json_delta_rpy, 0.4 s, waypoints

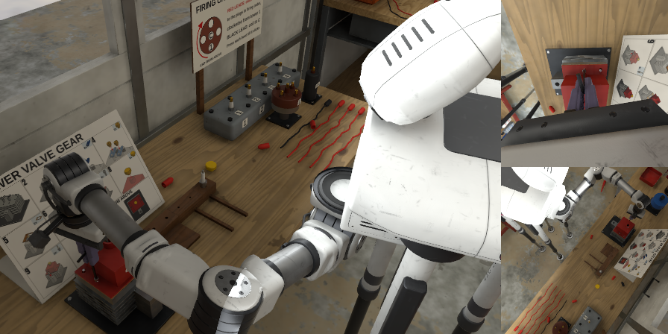R 709 185 195, 0 0 -100, 100 -8 0, 4. Base. Camera 256 667 957, 20 -74 -64, -95 -30 5

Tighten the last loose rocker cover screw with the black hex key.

{"arm": {"position": {"x": -0.1, "y": -0.2, "z": -4.6}, "grip": 0.00}, "base": {"forward": -0.1, "left": -0.2, "turn_left": 0.0}}
